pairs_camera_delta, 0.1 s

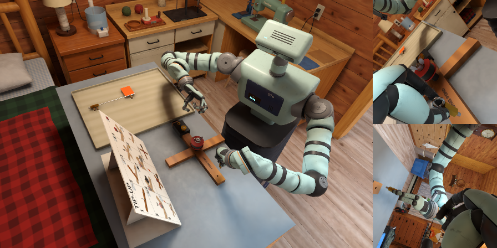R 28 -43 978, -20 95 -25, 97 15 -21, 21, tips 14 16 90, 14 63 91, 5 37 62. L 136 154 982, -10 62 78, 51 70 -50, 1, tips 13 -30 104, 13 -49 105, 5 -38 53. Base. Camera 913, 7 -67 -74

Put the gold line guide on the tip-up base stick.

R: position x=-51 y=-11 z=+11 rotation rx=+6.7 ry=+11.9 rz=+7.4 grip=+1 thumb thumb_x=+1 thumb_y=-1 thumb_z=+0 index index_x=+1 index_y=+0 index_z=+0 middle middle_x=+0 middle_y=+0 middle_z=+0 | L: position x=-6 y=+27 z=+8 rotation rx=-3.4 ry=+0.4 rz=-1.3 grip=-1 thumb thumb_x=+2 thumb_y=-16 thumb_z=-6 index index_x=+3 index_y=+17 index_z=-7 middle middle_x=+0 middle_y=+0 middle_z=+0 | base forward=+0 left=+0 turn_left=+0.0
